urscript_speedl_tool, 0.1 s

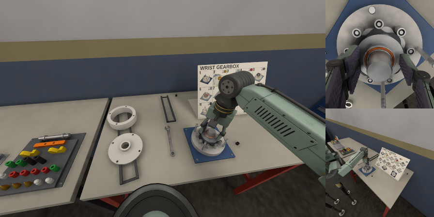R 216 410 292, 0 100 1, 73 1 -68, 58. Base. Head -8 42. Camera 487, 0 67 74, 100 0 0

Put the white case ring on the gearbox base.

speedl(in_tool([0.001, -0.001, -0.030, 0.00, 0.00, 0.00]), a=5)
rq_move(131)
set_base([0.000, 0.000, 0.00])
set_head([0.00, 0.00])
